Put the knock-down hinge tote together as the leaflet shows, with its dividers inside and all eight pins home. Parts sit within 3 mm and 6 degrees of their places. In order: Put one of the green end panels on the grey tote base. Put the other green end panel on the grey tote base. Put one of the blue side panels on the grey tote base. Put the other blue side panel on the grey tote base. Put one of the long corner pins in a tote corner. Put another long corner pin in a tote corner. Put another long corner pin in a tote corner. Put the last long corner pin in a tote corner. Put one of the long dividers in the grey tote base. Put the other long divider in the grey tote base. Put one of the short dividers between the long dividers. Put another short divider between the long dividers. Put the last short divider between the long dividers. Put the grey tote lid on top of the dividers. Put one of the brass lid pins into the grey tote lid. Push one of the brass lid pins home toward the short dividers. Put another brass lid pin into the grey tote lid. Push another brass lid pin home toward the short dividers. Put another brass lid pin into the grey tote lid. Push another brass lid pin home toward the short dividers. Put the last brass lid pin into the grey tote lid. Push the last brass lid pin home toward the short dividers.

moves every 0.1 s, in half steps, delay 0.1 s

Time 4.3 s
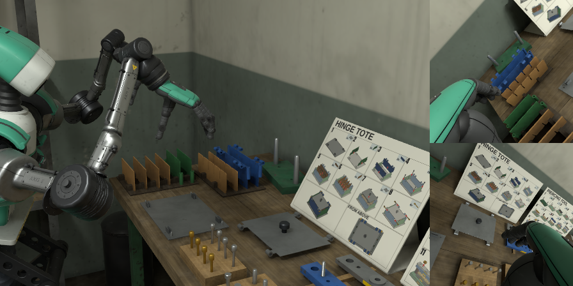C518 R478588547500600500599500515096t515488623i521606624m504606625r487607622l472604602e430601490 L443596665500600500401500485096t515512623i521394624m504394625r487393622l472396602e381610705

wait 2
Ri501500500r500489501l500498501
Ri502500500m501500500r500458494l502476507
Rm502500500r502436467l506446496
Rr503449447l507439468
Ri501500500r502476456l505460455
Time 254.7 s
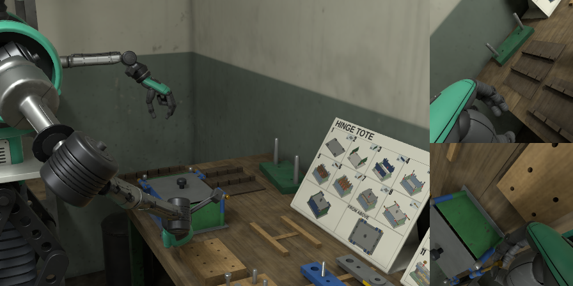C518 R467645553459503591532594512004t516537624i523556625m506556625r490543556l478542551e442572447 L448615694499600501400499501031t515476624i523430625m506430625r490460566l479461560e345564669

Rt498507498i500498500m500495498
hold
Rt498507497
hold
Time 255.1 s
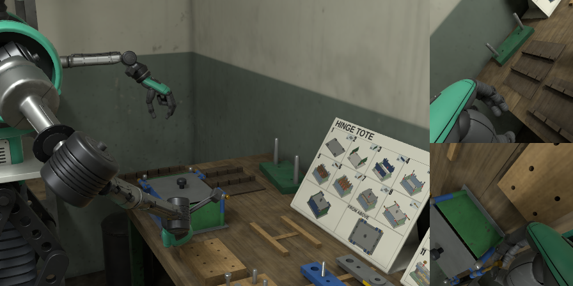C518 R467645554459503591532594512005t515536624i524556625m506556625r490543556l478542551e442572447 L448615694499600501400499501031t515476624i523430625m506430625r490460566l479461560e345564669

R498498507
R493498514
R490500517
R490500517
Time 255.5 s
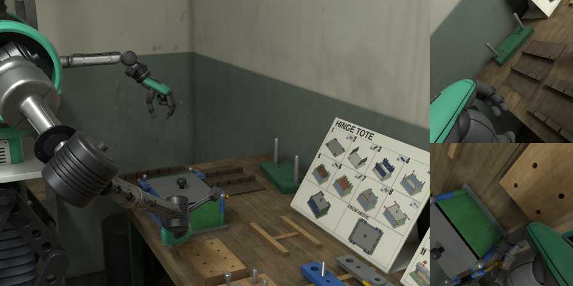C518 R466645555459503591532594512005t515536623i524556625m506556625r490543556l478542551e443573448 L448615694499600501400499501031t515476624i523430625m506430625r490460566l479461560e345564669

R491498521
R493498520t500506498m500496498
R493500514t500502500i500499500m500499500e510500508
Rt500499500i500501500m500501500
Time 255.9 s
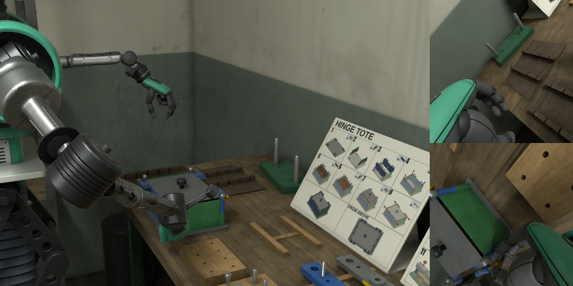C518 R465645559459503591532594512005t515536623i524556625m506556625r490543556l478542551e444574449 L448615694499600501400499501031t515476624i523430625m506430625r490460566l479461560e345564669

Rt500499500i500502500m500501500
Rt500498500i500503500m500502500
R502500493t500498500i500503500m500503500
R504502484t500495500i500507500m500507500r500499501l500499501
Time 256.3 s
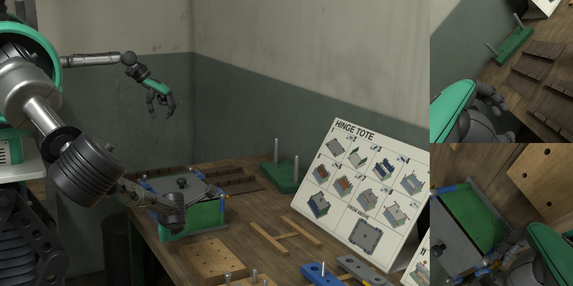C518 R464645560459503591532594512009t515534624i524558625m506558625r490543556l478542551e444573450 L448615694499600501400499501031t515476624i523430625m506430625r490460566l479461560e345565669

R505502480r500499502l501498503
R506502482t500502500i500498500m500497500r500498510l501498509
R503502489t501504500i500497500m500497500r500498509l501499507
R500500494t501509499i499494499m500495499r500499505l500500503
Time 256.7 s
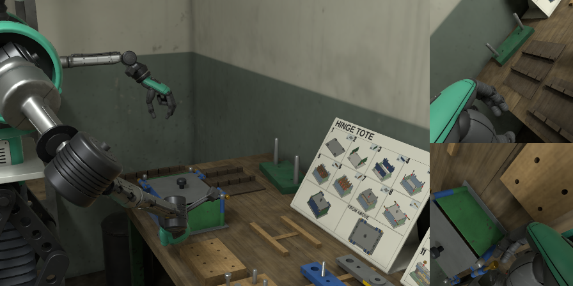C518 R466645556459503591532594511015t515532624i524561625m506562625r490541562l479539557e443573448 L448615694499600501400499501031t515476624i523430625m506430625r490460566l479461560e345565669

Rt500502501i500498500m500498500r500500502l500500502
Rt500501500m500498500l500500501
R500500500t500505498i500497499m500496498r500500498l500500499
Rt500503500i500496500m500496500r500500501l500500501
